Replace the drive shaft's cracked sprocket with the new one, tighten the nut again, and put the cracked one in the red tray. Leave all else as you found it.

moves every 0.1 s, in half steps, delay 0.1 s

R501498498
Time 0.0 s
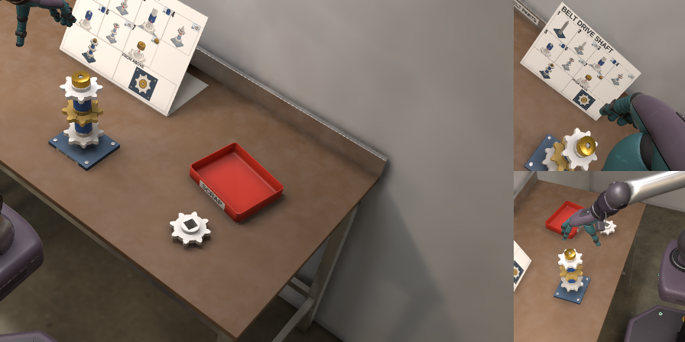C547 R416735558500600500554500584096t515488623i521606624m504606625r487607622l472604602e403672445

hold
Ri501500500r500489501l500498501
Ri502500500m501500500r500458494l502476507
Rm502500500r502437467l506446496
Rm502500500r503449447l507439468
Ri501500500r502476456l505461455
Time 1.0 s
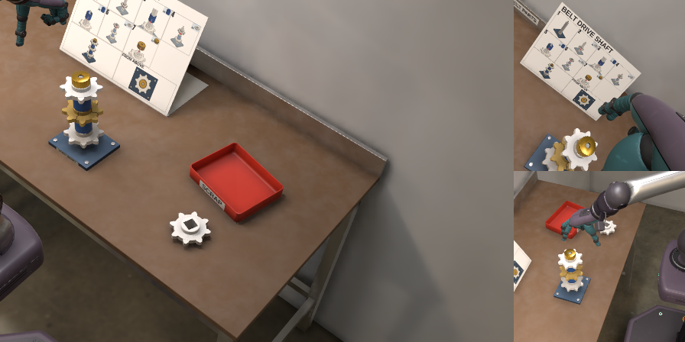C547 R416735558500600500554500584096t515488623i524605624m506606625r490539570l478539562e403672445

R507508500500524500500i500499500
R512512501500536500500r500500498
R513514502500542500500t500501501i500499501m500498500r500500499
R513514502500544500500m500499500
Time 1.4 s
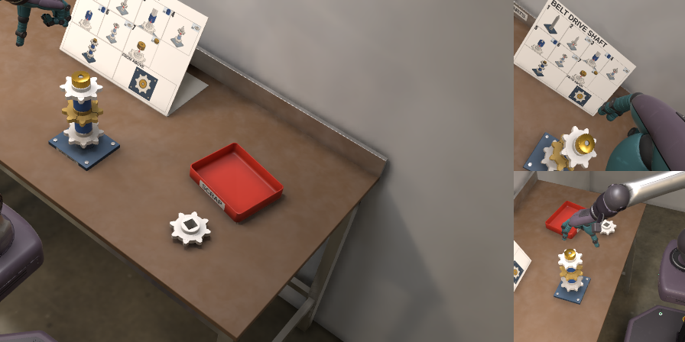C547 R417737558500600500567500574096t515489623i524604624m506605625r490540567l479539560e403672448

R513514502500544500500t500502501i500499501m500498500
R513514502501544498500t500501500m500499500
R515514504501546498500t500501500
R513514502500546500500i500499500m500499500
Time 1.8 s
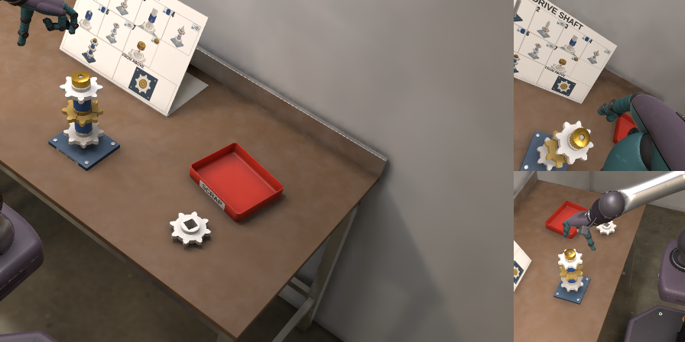C547 R419739559500600500584500554096t515490623i524602625m506604625r490540566l479539560e403672454

R516516502500546500500t500502501i500501500
R516514502500544500500i500501500m500499500
R516514502500544500500i500503499m500499500
R515512504500544500500t500503501m500498501
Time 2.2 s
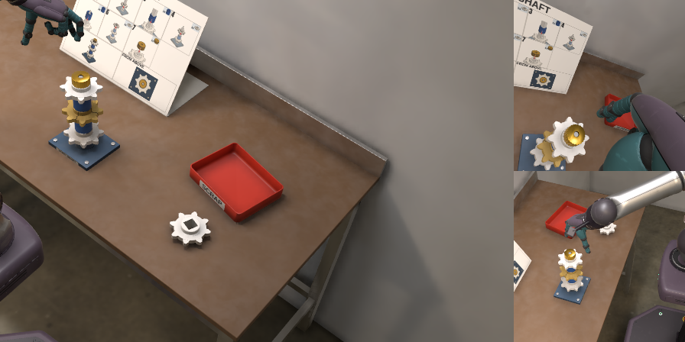C547 R421742560500600500594500534095t515492624i523602626m506603625r490540566l479539560e403672462

R513512502500544500500t500507502i500498501m500496501r500500498l500500498
R513512502500546500500t500502500i500499500m500499500r500500499l500500499
R514512501500546500500t500506501i500496501m500497500r500500498l500500499
R514514501500546500500t500499500i500502500m500500499r500500501l500500501
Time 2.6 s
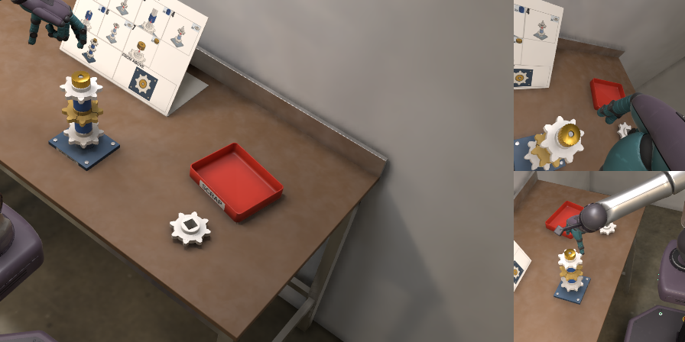C547 R423744561500600500600500508088t515497625i523599626m506600626r490540565l479539559e403674470

R516514502500544500500t500507501i501500500m500495500r500501499l500500499
R515514504500544500500t500497499i501505498m500500499r500500501l500500501
R513514502500544500500t500504500i500501500m500497500r500500499l500500499
R510512500500536500500t500494498i500500499m500502500r500500501l500500501
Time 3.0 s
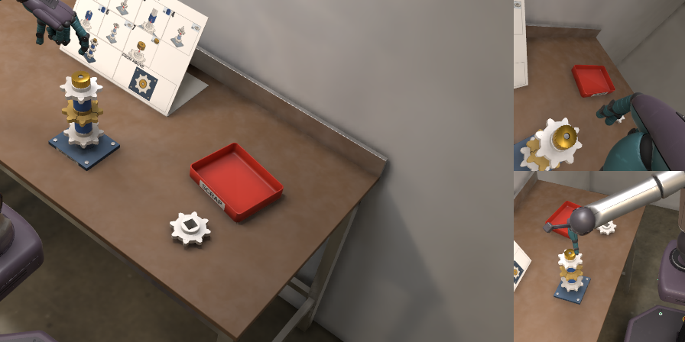C547 R426747562500600500598500482085t515499626i524600626m506597625r490540565l479539559e403676478

R507506498500522500500
hold
Rt500498500
hold
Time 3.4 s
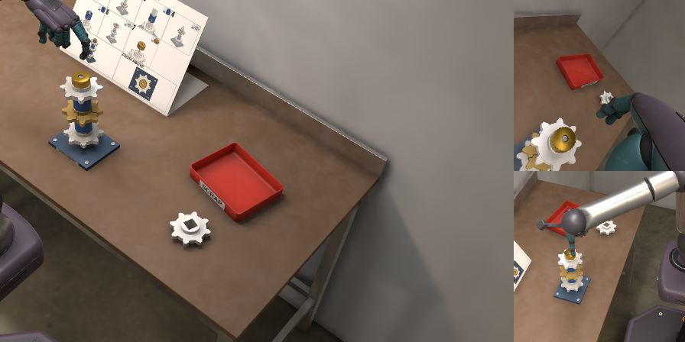C547 R427748562500600500595500469090t515494624i524599625m506599625r490540566l478539559e403677481

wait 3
R501498496
R502498494
hold
hold
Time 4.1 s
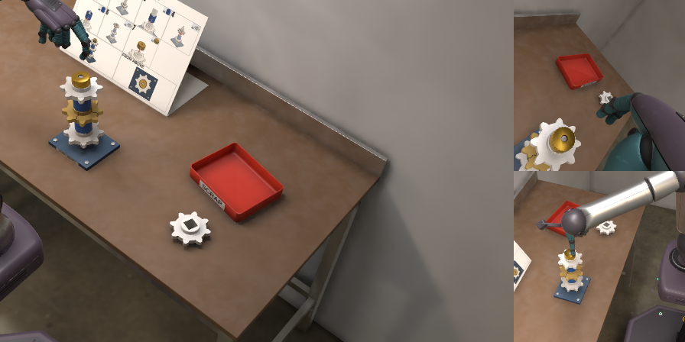C547 R427748561500600500595500470090t515494625i524599625m506599625r490540566l478539559e403677481

hold
R501500496500502500500t500501500i500499500
R504504498500514500500
R506508499500528500500
R509512502500538500500t500505501i500497501m500497500r500500499l501500499
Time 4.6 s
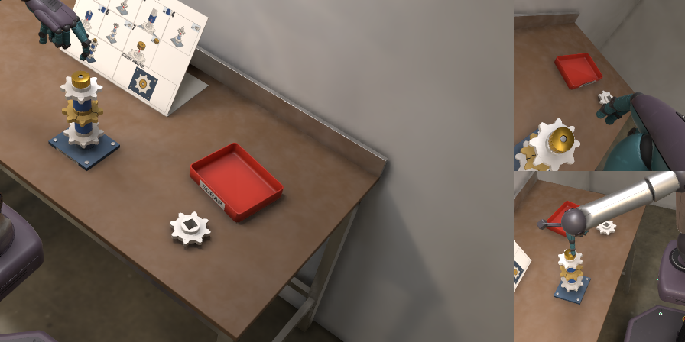C547 R427748561500600500594500466088t515495625i524598625m506599625r490540566l478539559e403677483

R509514502500542500500t499500500i500499500m501500500r500500501l501500500
R510514500500544500500t500504501i500497501m500498500r500500499
R508514499500544500500t500500499i500500499m500499500r500500501
R510514500500544500500t500504500i500499500m500496500r500500499
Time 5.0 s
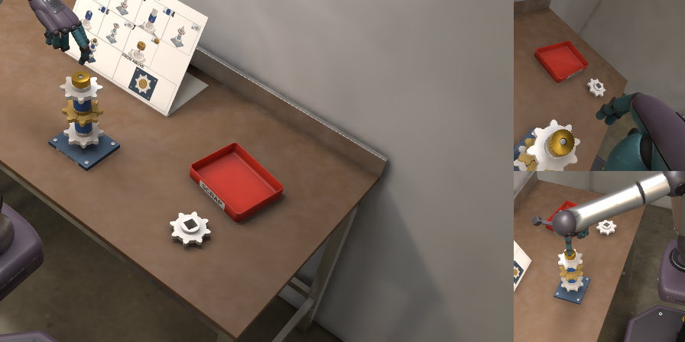C547 R428751562500600500581500442083t515499625i524595626m506597625r490540566l479539559e403680490

R510514500500542500500t500500499m500498500r500500501
R510514500500542500500t500505501i500497501m500496500r500500499
R508512499500544500500t500499500i500501500m500499500r500500501
R510512497500544500500t500504500i500499500m500498500r500500499l500500499
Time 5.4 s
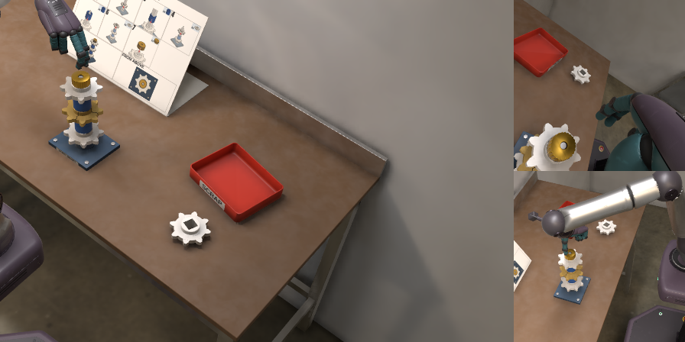C547 R430753562500600500567500426078t515501625i524594626m506593625r490540566l479539559e404684496

R508514499500544500500t500499499m500501500r500500501l500500501
R508514499500542500500t500503500m500497500r500500499l500500499
R508514499500542500500t500498500i500498500m500499500r500500501l500500501
R508514499502542501500t500503500i500500499m500498500r500500499l500500499
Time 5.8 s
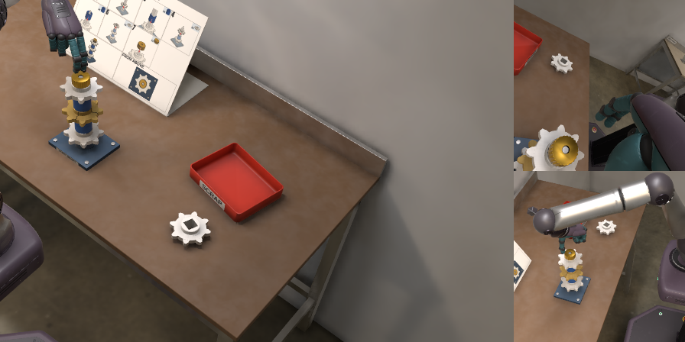C547 R431756563500600500543499410075t515503625i524594626m506592625r490540566l479539559e405687501

R508514499502544501500t500499500i500498500m500501500r500500501l500500501
R508514499500544500500t500503500i500501500m500498500r500500499l500500499
R508512499500542500500t500498500i500499500m500501500r500500501l500500501
R508508499500528500500
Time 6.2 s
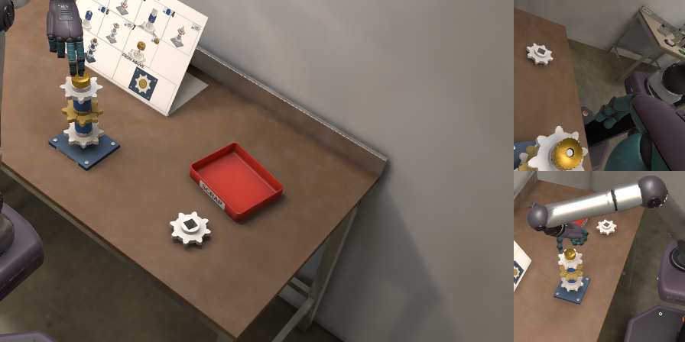C547 R432758563500600500519500402074t515504625i524593626m506591625r490540566l479539559e407690505

R505504496500516500500m500501500
hold
hold
hold
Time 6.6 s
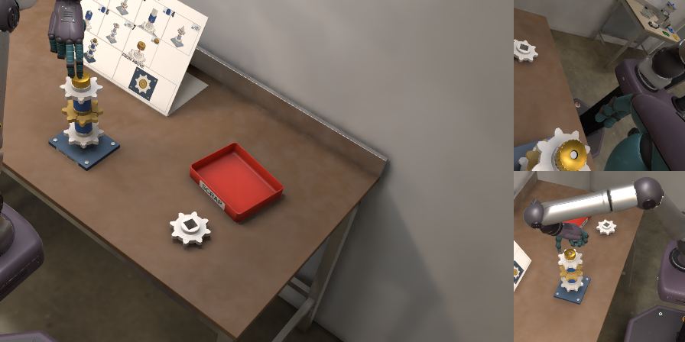C547 R433759563501600500512500401075t515502625i524592625m506592625r490540567l479539560e408691506

R504512498t500503500i500497500m500497500
R507526498t500505500r500500499l500500499
R508534499t500502500i500496500m500496500
R510534500t500503500i500495500m500495500
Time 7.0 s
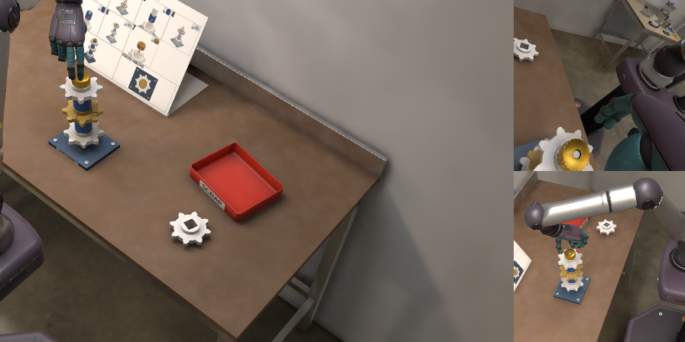C547 R434762563500600500512500401069t515505625i524589625m506589625r490540566l478539559e408692507

R506532499t500503500m500495500
R503534500i500495500m500495500
R501534498t500503500
R501534498t500503500
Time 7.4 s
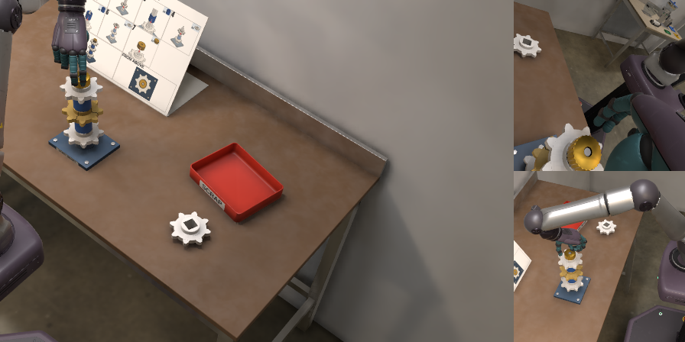C547 R434769564500600500512500401060t515508625i524583625m506583625r490540566l478539559e408693509

R502524497
Rt500504500i500497500m500497500
Rt500510499i500494500m500494499r500500497l501500498
Rt500502500i500499500m500499500r499500500l501500500
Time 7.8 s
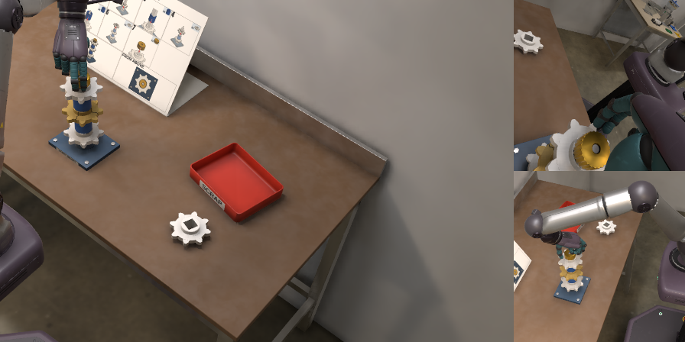C547 R434772564500600500512500401049t515515624i524579625m506579625r490540564l479539558e408694510

Rt500498500i500502500m500502500r500500501
Ri500504500r500500502
Rl500500501
Rt500505500i500495500m500495500
Ri500495500m500495500
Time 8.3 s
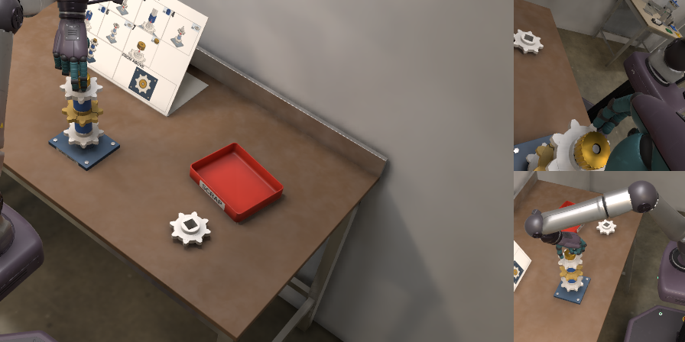C547 R434772564500600500512500401054t515512625i524581625m506581625r490540566l479539560e408694510

Ri500495500m500495500
Rt500504500i500495500m500495500
Rt500504500i500495500m500495500
Rt500504500i500495500m500495500
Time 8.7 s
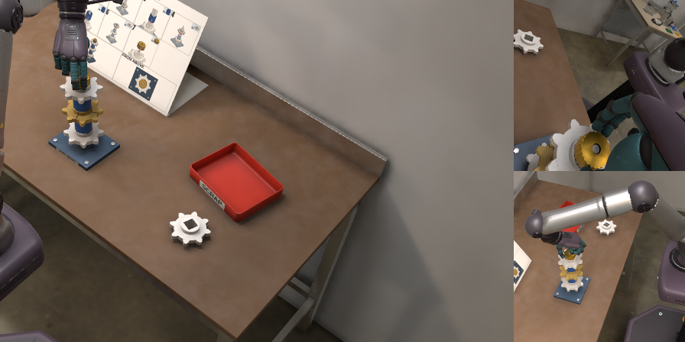C547 R434771564500600500512500401043t515517625i524575625m506575625r490540566l479539560e408694510

Rt500499500i500495500m500495500
Ri500499500m500495500
Rt500509498i500497499m500497499
Rt501523495i499491498m500493497r500500497l500500498
Rt502528493i499489497m500490496l501500497
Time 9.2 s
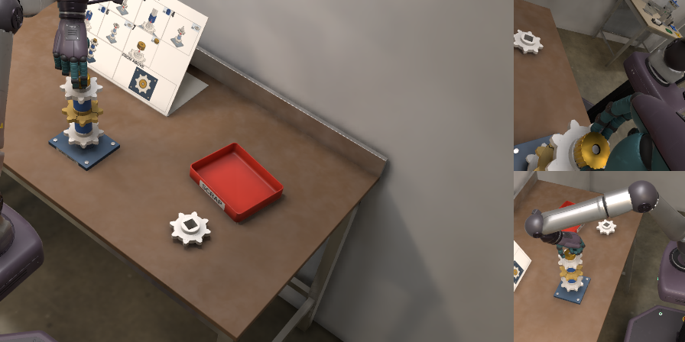C547 R434772564500600500512500401037t515520624i524572625m506571625r490540565l479539559e408694510

Rt502525493i499489497r500500497
Rt502526493i498487497m500488496r500500497l501501497
Rr500500497
Rt502527493i498487497r500500497l500500498
Ri498486497m500487496r500500497l500500498
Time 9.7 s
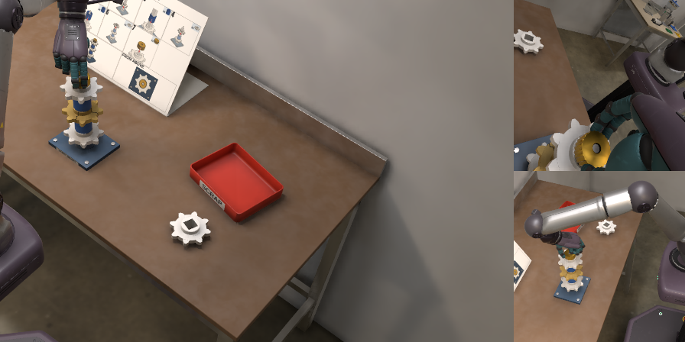C547 R434772564500600500512500401036t515520624i524571625m506570625r490540561l479540555e408694510

Rt503528492l500500498
Rt503529492r500501497l500501498
R500498497502496501500t503530491i498486496m499487495l500501498
R501498496502480501500t503531491i498485496m499486495
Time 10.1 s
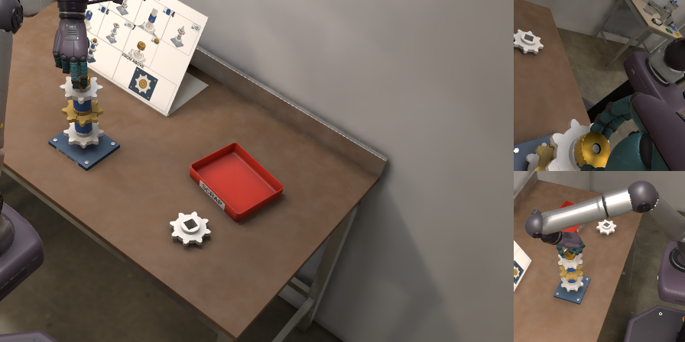C547 R434772564500600500513500401036t515520624i524571625m506570625r490541557l479541552e408694510

R501500496500462500500r499501499l500501499
R500500497500448500500t503532490l500501499
R501498498500442500500t502535488i498483495m500485494r499501499e493482477
R501498498500440500500r500502499
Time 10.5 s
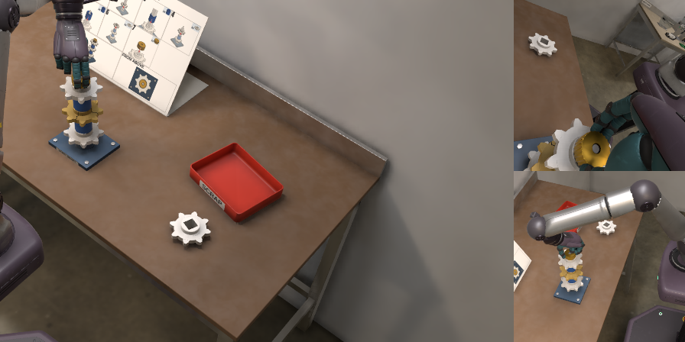C547 R434772564500600500537500407035t517520624i524571625m505570625r490542556l478542551e406691507

R501498498500440500500
R502498497500440500500
R502500497500438500500
R502498497500438500500
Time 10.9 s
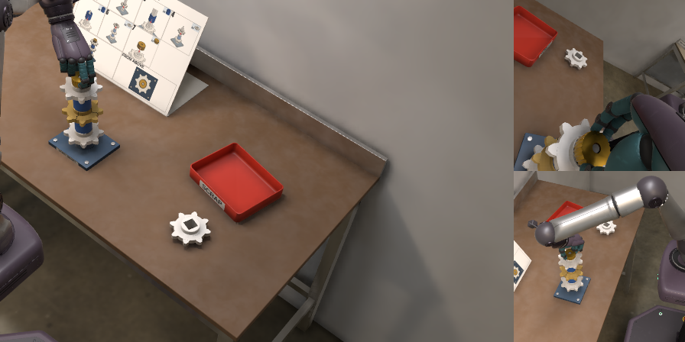C547 R435772564500600500563500422035t517520624i524571625m505570625r490543556l478542551e405687501

R500498497500440500500
R500498497501440498500t500534488
R500498497501440498500
R500498497500440500500
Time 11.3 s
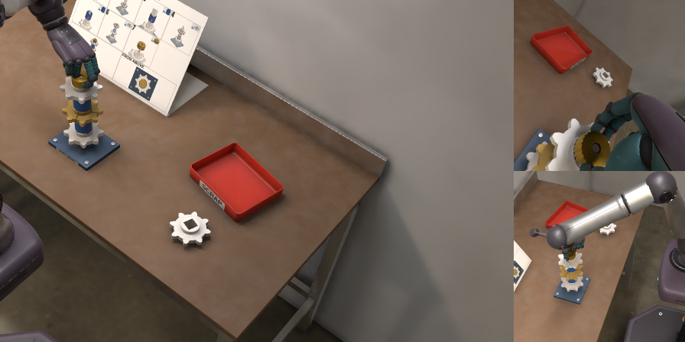C547 R435772564500600500588500453035t516520624i524571625m505570625r490543556l478542551e404683494

R500498497500440500500
R500498497500440500500
R500498497502440501500
R501498496502440501500
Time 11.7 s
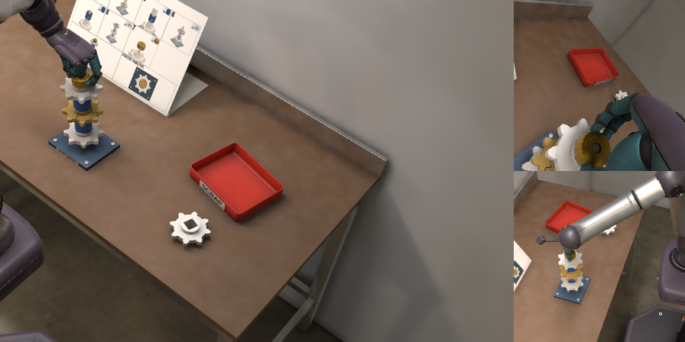C547 R435771564500600500598500481035t516521624i524571625m505570625r490543556l478542551e404679487

R501498496502440501500
R501498496500440500500
R500498497500440500500
R500498497500440500500
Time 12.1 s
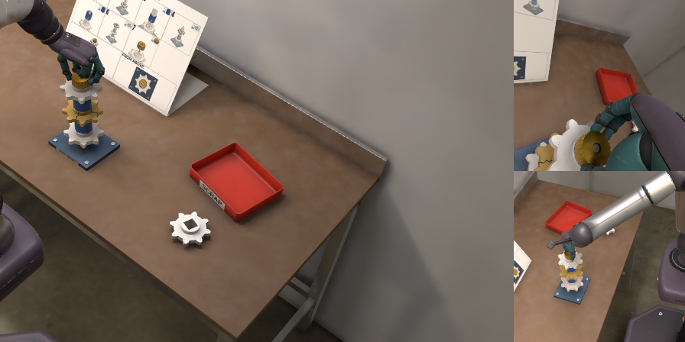C547 R435771564500600500598500520035t516521624i524571625m505570625r490543556l478542551e405676479

R500498497500440500500
R500498497502440501500t500533489m501484494
R500500497502442501500
R500498497502458501500
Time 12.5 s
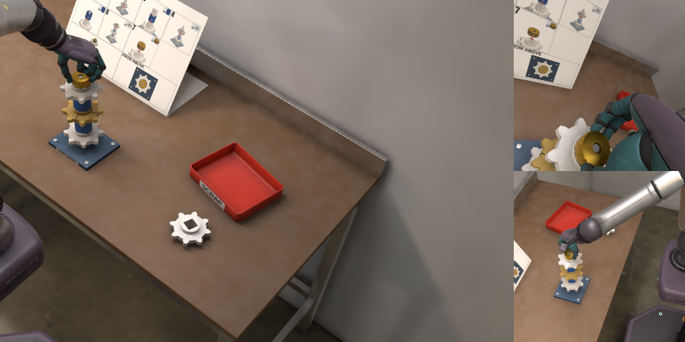C547 R435771564500600500585500552035t515521624i524571625m506570625r490543556l478542551e406674471

hold
hold
hold
hold
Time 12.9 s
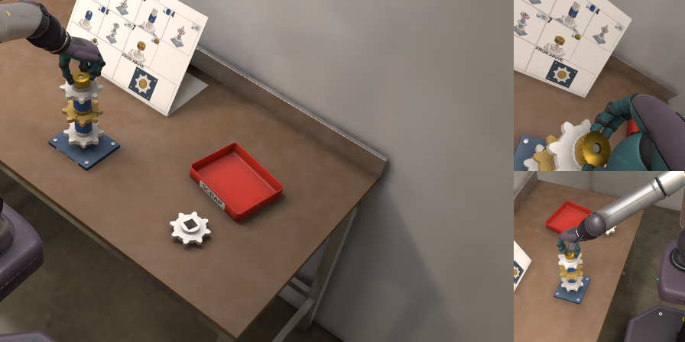C547 R435771565500600500580500561035t514521624i524571625m506571625r490543556l478542551e407674470

R500500497500474500500
R500500497500448500500
R498500496500430500500
R499500494500424500500t504533489
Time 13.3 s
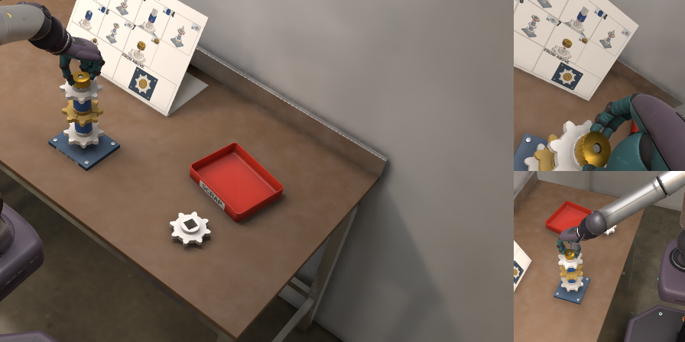C547 R435771565500600500568500573035t513521624i524571625m506571625r490543556l478542551e407673467

R499500494500426500500
R501500496500430500500
R501500496500432500500
R501500496500430500500
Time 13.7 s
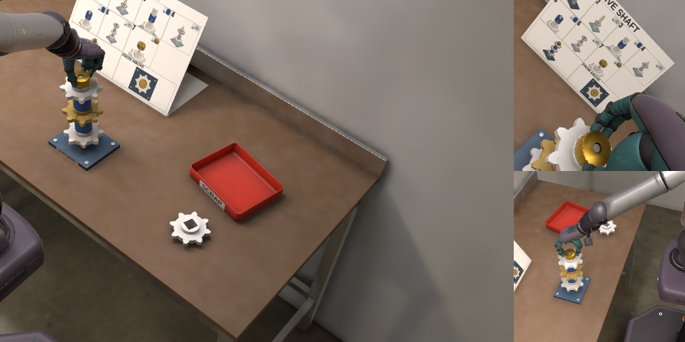C547 R435771565501600499528500596035t514521624i524571625m506571625r490543556l478542551e412673464

R501500496500426503500e572510497
R501500496500424503500
R499500494500420503500
R499500494500418503500
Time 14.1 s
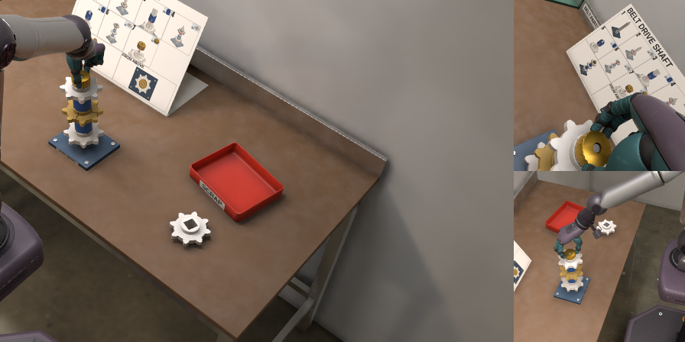C547 R435771565501600500486501599035t515521624i524571625m506571625r490543556l478542551e423675464

R501500496500418503500
R501500496500418503500
R501500496499418502500
R501500496499416502500
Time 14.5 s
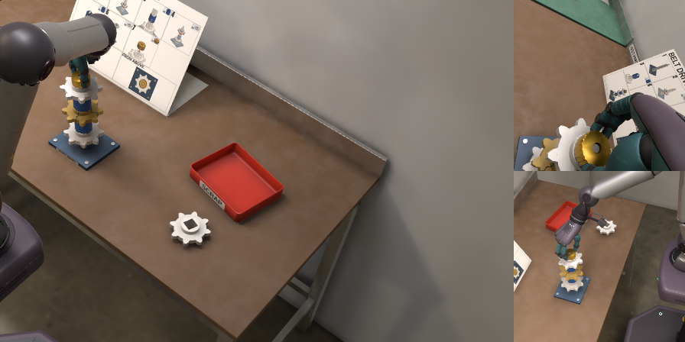C547 R434771565500600500448500585035t514521624i524571625m506571625r490543556l478542551e438680466

R502500494499418502500t504533489m499483493
R502498494500418500500
R501498496500418500500
R502498497500418500500
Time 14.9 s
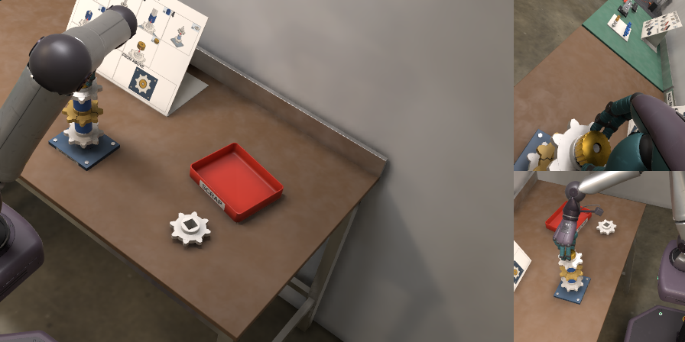C547 R434771564500600500414500552035t515521624i524571625m505571625r490543556l478542551e450688473

R502496497499420502500
R502496497500420500500
R501496496498420499500
R501498496498418499500
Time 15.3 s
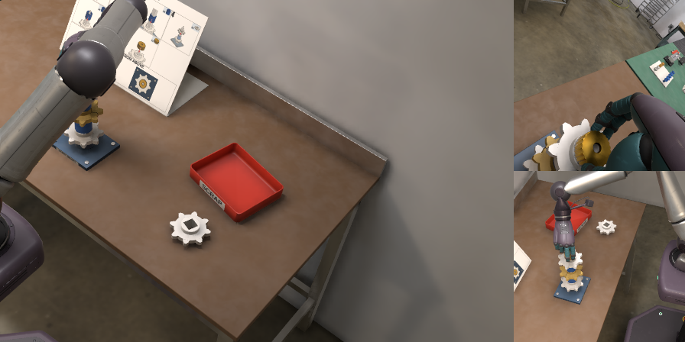C547 R434771564500600500400500502035t515521624i524571625m505571625r490543556l478542551e456697482

R502498494498418499500
R504498495500420500500
R502496497500420500500
R502496497500420500500
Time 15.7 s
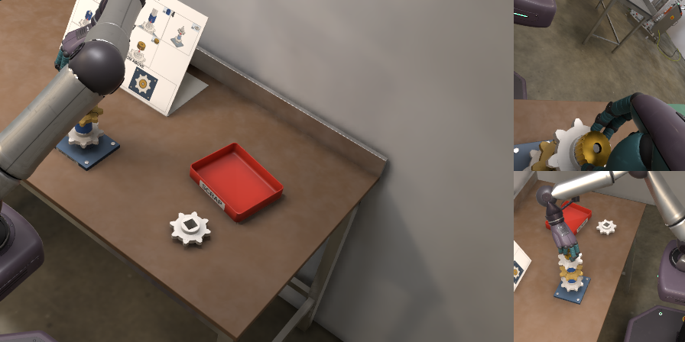C547 R434771564500600500410500456035t515521624i524571625m505571625r490543556l478542551e457704493

R502498497498420499500
R501498496498420499500
R501498496500420500500
R501498496500418500500e463502539
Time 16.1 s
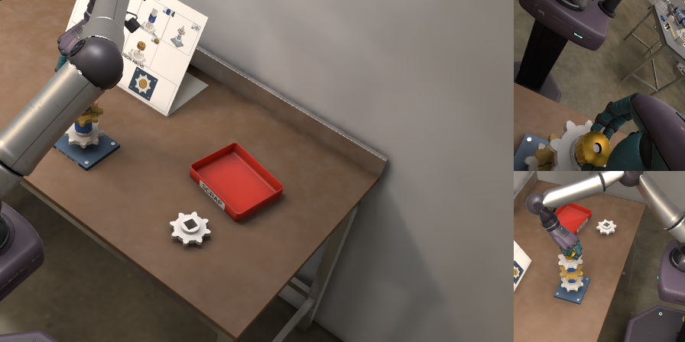C547 R434771564500600500435500424035t515521624i524571625m505571625r490543556l478542551e454709501

R501498496500426500500e443480532
R501498496498450499500
hold
hold
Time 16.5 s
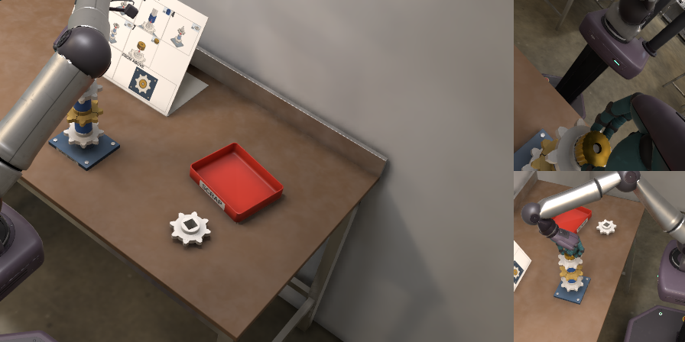C547 R434771564500600500469500405035t515521624i524571625m505570625r490543556l478542551e447706505

hold
hold
R501496496e494496501
R501494496e493494500
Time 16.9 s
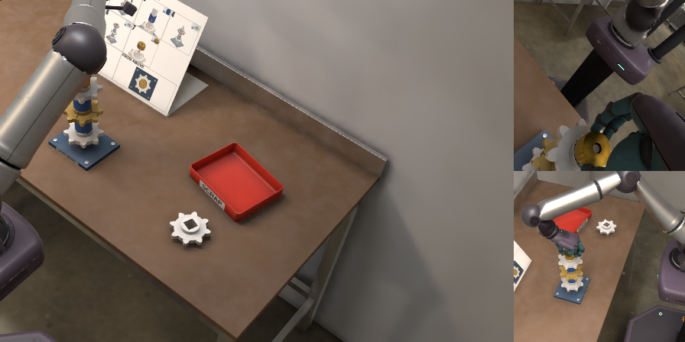C547 R434771564500600499470499405035t515521624i524571625m505570625r490543556l478542551e447706506

Re491492498
R501492496
hold
hold
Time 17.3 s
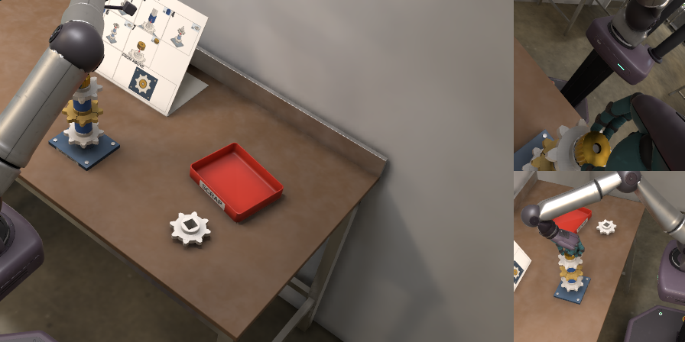C547 R434771564500600499470499405035t515521624i524571625m505570625r490543556l478542551e445705506

R501496496
R501498496t501526493i498486496m501487495
Rt500509499i499495499m501496499
R501498496t500499500i500501500m500501500
Rt500497500i500503500m499503500
Rt501496499i500505500m499505500
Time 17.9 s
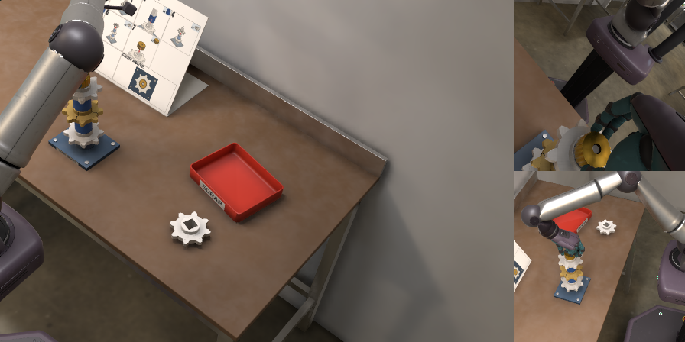C547 R434771564500600499469500405039t515518625i523572625m505572625r490543556l478542551e446705506

Rt501490499i500512500m500512500r500498504l500498504
R500500497t500492500i500508500m501509500r500499504l500499503
Rt500496500r500498507l501498506
R500500497502506501500m501501500r500500504l500500503
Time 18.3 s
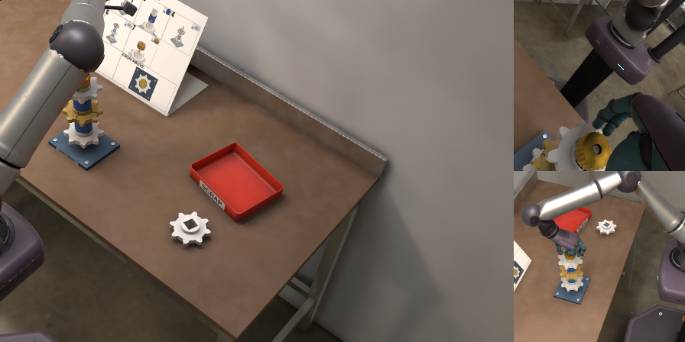C547 R435771564500600499469499405058t515510624i523582625m505582625r490542559l478540554e446705506

R500498497502538501500t500502500r500500503l500500503
R500498497501574498500r500500502l500500502
R502498497501602498500r500500502
R502498497500614500500
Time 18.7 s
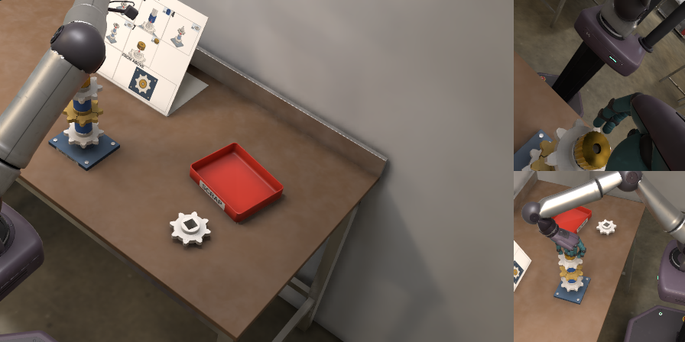C547 R434771564501600500440500420056t515511624i523582625m506582625r490541564l478540558e448703502

R502498497502620501500r500500502l501500501
R500498497500620503500r500499501
R500496497502620501500r500499501
R500496497502620501500l500499501
